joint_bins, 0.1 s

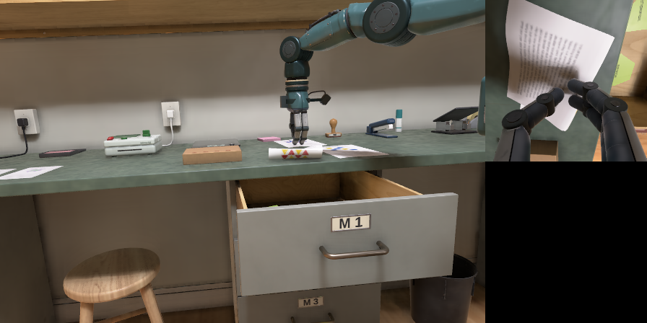R joints -8 -32 77 26 -1 75 -144, 567 320 239, 4 0 -100, -100 -7 -4, 3, tips 0 -9 122, 10 8 123, -10 8 123. Torso joints 655. Camera -228 532 336, 98 -8 -18, -9 -99 -5

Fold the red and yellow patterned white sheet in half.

124 134 129 127 128 129 133 8 128 128 128 128 128 128 128 128 128 128
